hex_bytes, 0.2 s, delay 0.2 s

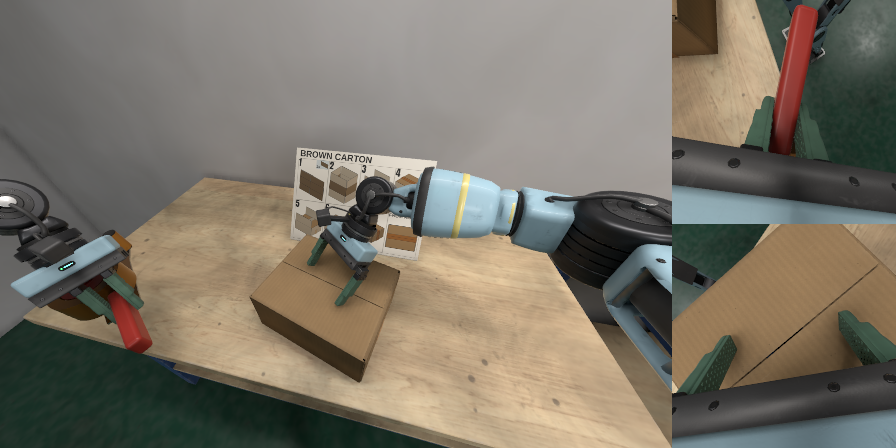R -22 410 287, -49 81 -32, -55 0 84, 109. L -368 370 196, 44 86 -26, -67 12 -74, 22. Base. Head 0 41. Camera 1330, 0 66 75, 100 0 0

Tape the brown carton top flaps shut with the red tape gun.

800800800800800800000A1C72F7408638968E1FFF800800800800800
